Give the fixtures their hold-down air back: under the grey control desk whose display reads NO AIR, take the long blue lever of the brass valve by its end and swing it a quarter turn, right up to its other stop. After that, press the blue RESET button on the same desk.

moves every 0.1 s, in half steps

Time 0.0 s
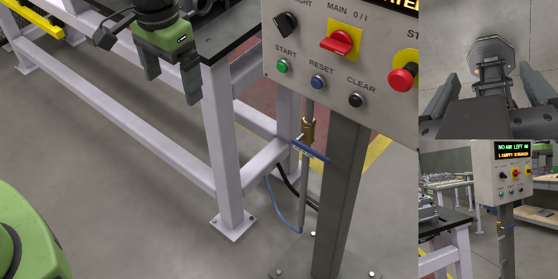C547 R465625390498600500571501430094e422536353

R498498498
R500500498
R500508498e502510500
R501518496e500522500
R499528496e498534500
R498534498e498542500
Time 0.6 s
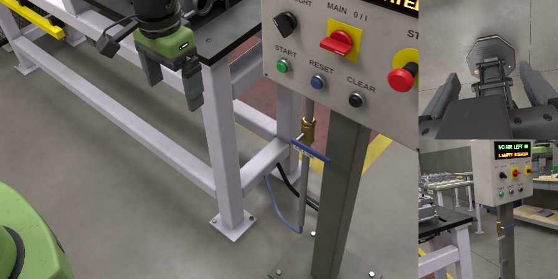C547 R465630390498600499571501430094e422540353

R498542498e500546500
R498552498e504548503
R500550498e504546503
R500544498e502544502
R500540498e500542500
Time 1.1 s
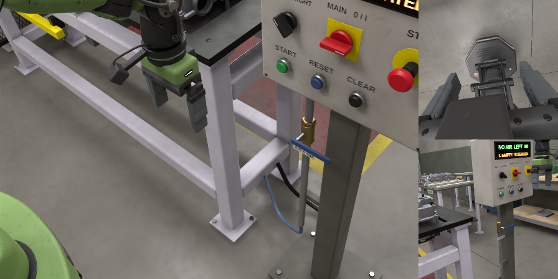C547 R465643390498600499571501430094e422552353

R498536498e500542498
R498538498e500542498
R501540496e500542500
R500540498e500542502
R498536498e500542500
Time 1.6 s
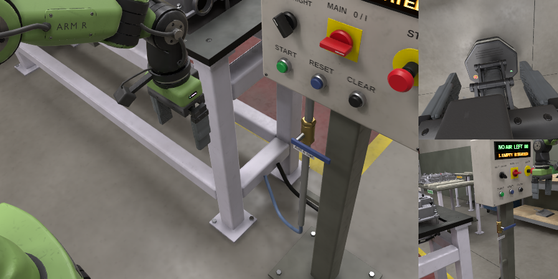C547 R465654390498600500571501430094e422563353

R498538498e500542500
R499538496e500542500
R500540498e502542502
R500540498e502542500
R500540498e502542500
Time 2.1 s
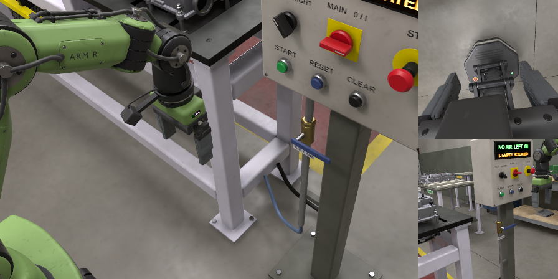C547 R465664390498600499571501430094e422573353

R498538498e500542500
R498538498e498542500
R498540498e500544500
R500542498e500544500
R500542498e500544500
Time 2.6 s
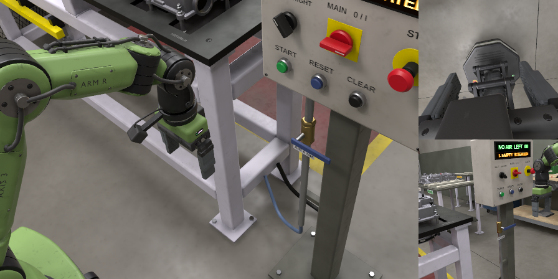C547 R465675390498600499571501430094e422585353

R500540498e500544500
R498540498e500544500
R500538498e500542500
R498532498e498540500
R500524498e496536497
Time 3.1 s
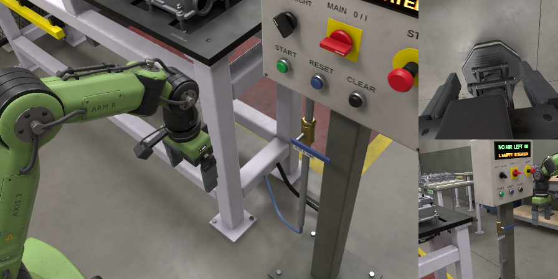C547 R465685390498600499571501430094e422596353

R500514498e498522498
hold
hold
R498500498
hold
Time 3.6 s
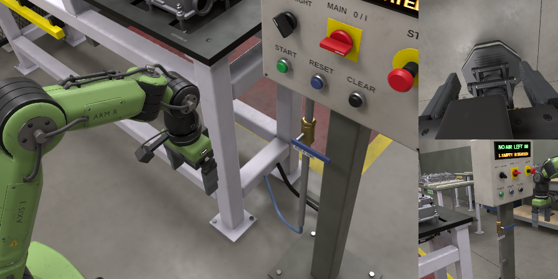C547 R465688390498600499571501430094e422598353

hold
R508506499508504499500
R518514501516510501500
R530524503524518500500
R538532504531522499500
R546538506538526500500
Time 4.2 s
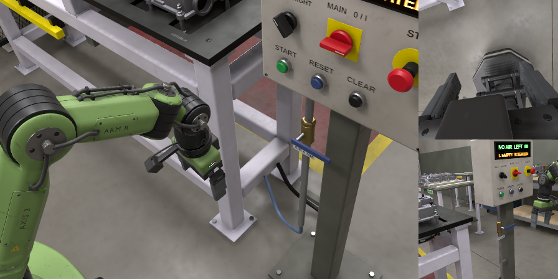C547 R471693392499599515563512423094e427599349

R554540507542530501497
R558540508545532499500
R557538510547532500490
R557536510547530500500
R557536510545530499491
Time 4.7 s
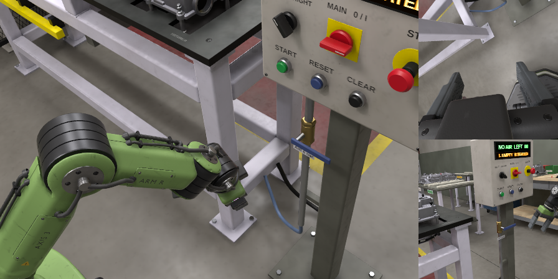C547 R485704395507586550541544420084e441607340

R557534512545530499500
R559532512545532499491
R561532512545532497500
R560530516545532497492
R562526518545530499500
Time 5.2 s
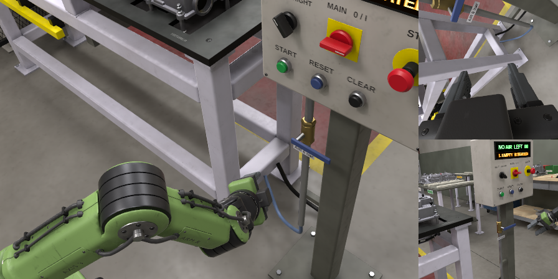C547 R501712400525561575520573434058e457624332

R563522521545530499497
R563520523545532499500
R563516525545532497500
R564512529545532497500
R564510531545532499500
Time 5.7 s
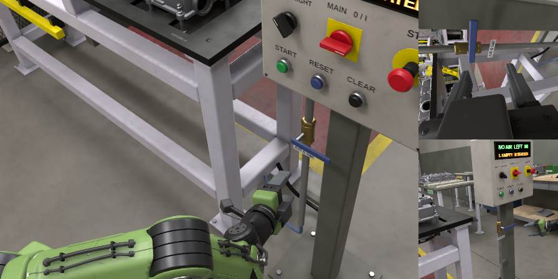C547 R518717407547529583506593464055e468649328

R561504537545532499500
R558500538543530499500
R556496544539528498500
R553494545533524499500
R547494546518514499500
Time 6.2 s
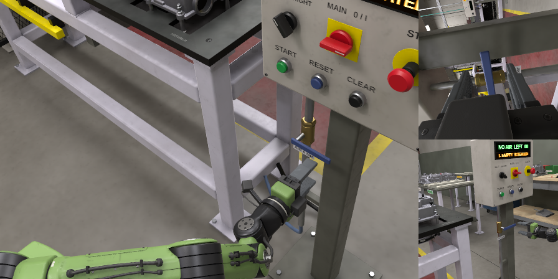C547 R534717418567501574500600498055e469674335

R541496543506506499500
R534496536
R528496529
R517498521
R508498513
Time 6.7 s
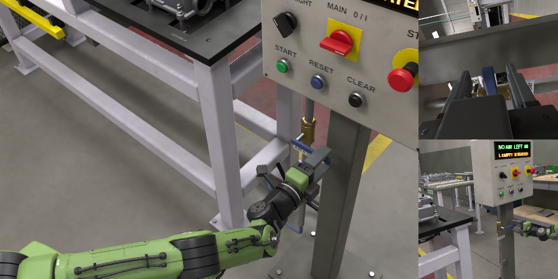C547 R543717427569499573501600501055e467682344

R503498505
hold
hold
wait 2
R498496500
R496494499
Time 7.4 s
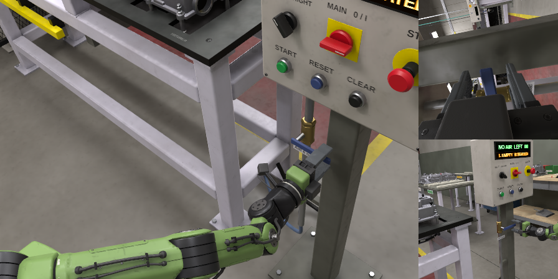C547 R544717428569499572501600501055e466682344

hold
hold
hold
R502500498500500500483
R502502498500500500460
R500500498500500500460
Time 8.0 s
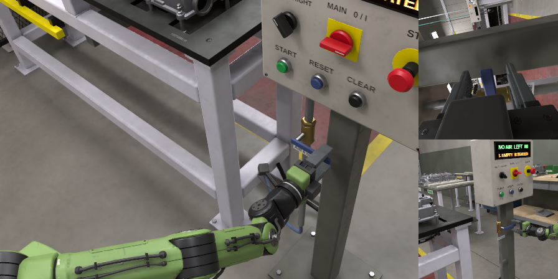C547 R544717428569499572500600501055e466682345

R500498498500500498460
R500498498500500498460
R498498500502500500468
hold
R498500500498500500500
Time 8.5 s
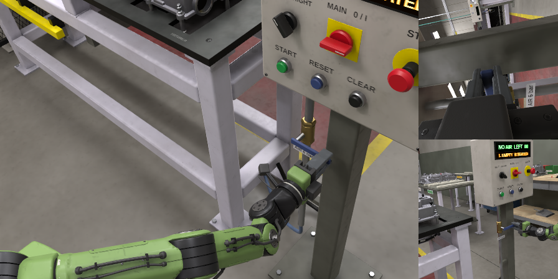C547 R544716428569498572501600501018e466683345

R498494500491500492500
R498484500483500483500
R496476501476500476500
R493472503470500471500
R493470505469500468500
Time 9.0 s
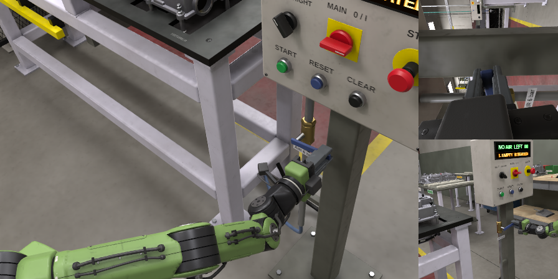C547 R544712428569499573515598488017e467677345

R491472507467500468500
R488472508467500468500
R488474510467500468500
R486476512467500468500
R484476511467500468500
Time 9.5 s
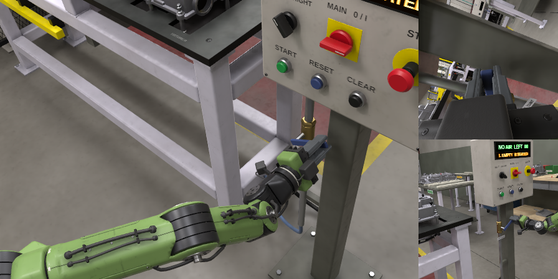C547 R542705430569499573540584463017e467666348

R483480515467500468500
R481482515469500468500
R481484517469500468500
R481486519466500470500
R479488519467500468500
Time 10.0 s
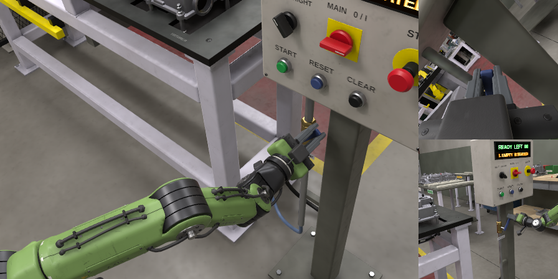C547 R539699433569500573559559445017e464657354

R478490521467500468500
R476494520468500470500
R476496522466500470500
R476498522466500470500
R476500522468500470500
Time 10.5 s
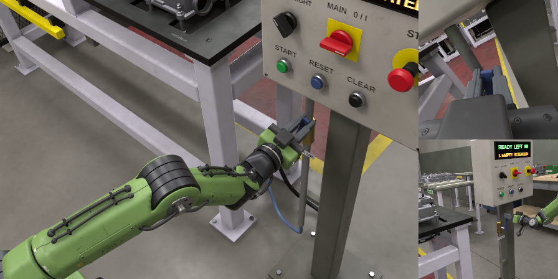C547 R533696438569500572570525433018e460651361

R478504521472500475500
R481506517475500478500
R484508513480500485500
R488510510486500489500
hold
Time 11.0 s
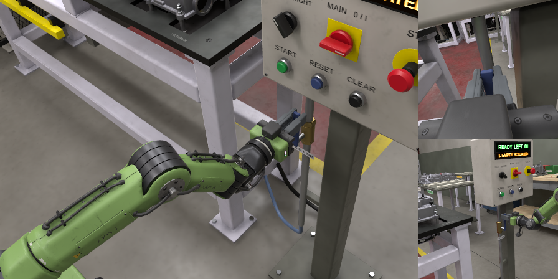C547 R530695442569500572572500431018e456648366

hold
R500498500500500500500
hold
hold
hold
R498496498
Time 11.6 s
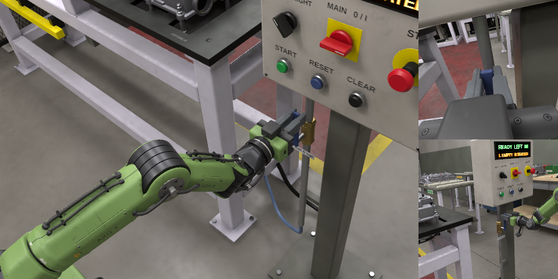C547 R530695442569500572572500431018e456648366

hold
hold
hold
R498496498500500500525
hold
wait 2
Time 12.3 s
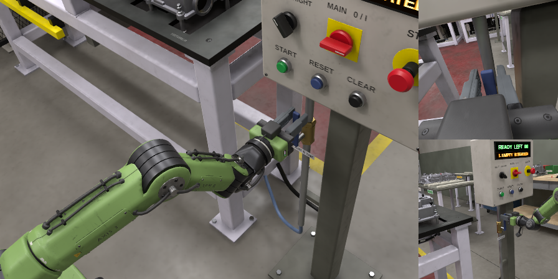C547 R530695442569500572572500431027e456648366

hold
hold
hold
R491500492498500500500
R477504480496498499500
R466490462
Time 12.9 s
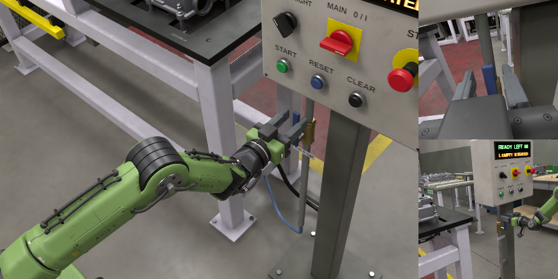C547 R528695440569501572572499431043e456646366

R461470445500500500489
R468444438
R482430438502500500460
R497420447502500500460
R508414455500500500463
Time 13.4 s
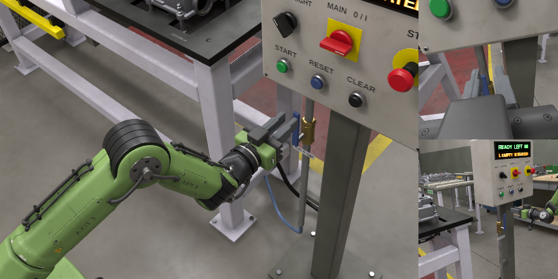C547 R522680425569502572572499431016e451629361

R515410462
R519412469502500500500
R526420478
R530430489
R530448501
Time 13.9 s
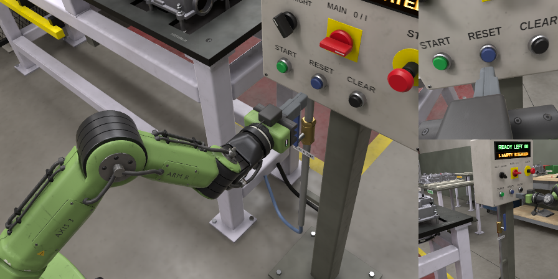C547 R527661419569501572572500431000e446617353

R528468513
R525482520
R523492522
R517498517
R514498513
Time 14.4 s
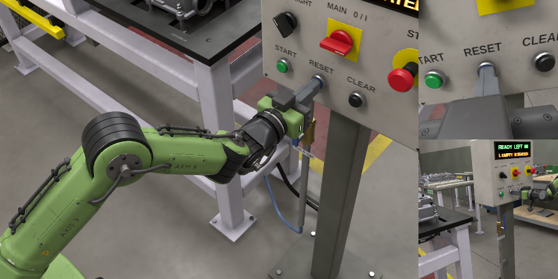C547 R534657424569501572572500431000e447619354

R511498510
R509498508
R507498507
hold
hold
R491496490500500500540
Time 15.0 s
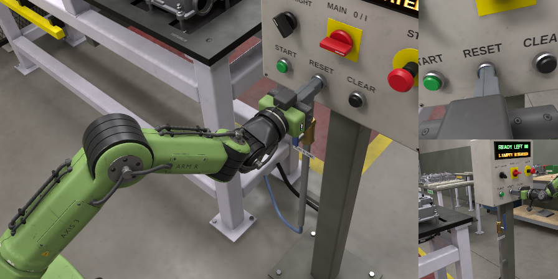C547 R535657425569501572572500431000e448620355

R472496471500500500540
R450498449502500500540
R436496435502500500540
R443494442500500500540
R461494457500500500540
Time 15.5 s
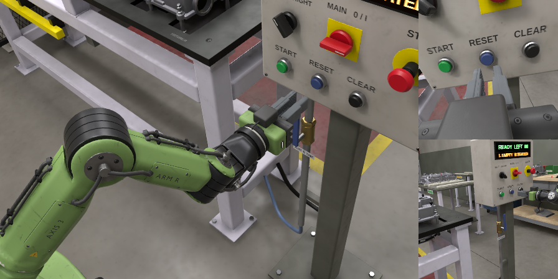C547 R524657414569502572572500431025e443612349

R481496479500498500540
R493498491500498500540
R498498498500500498540
hold
hold
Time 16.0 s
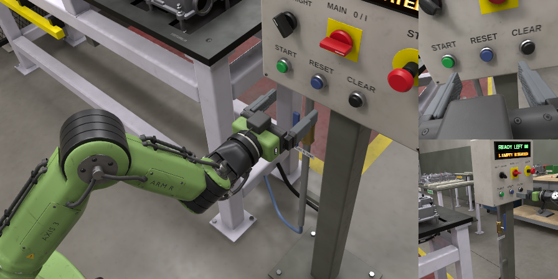C547 R522657411569501572572500431094e443611348

R498496498
hold
hold
hold
hold
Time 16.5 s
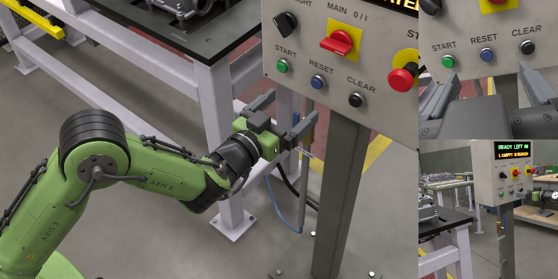C547 R521657411569501572572500431094e443611348

hold
hold
hold
hold
hold
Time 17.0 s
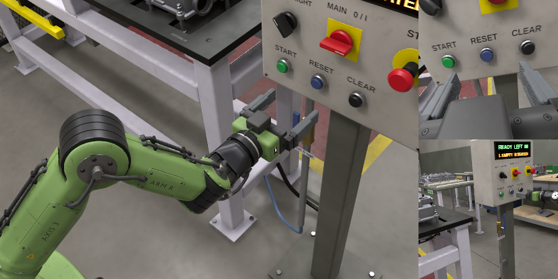C547 R521657411569501572572500431094e443611348

done
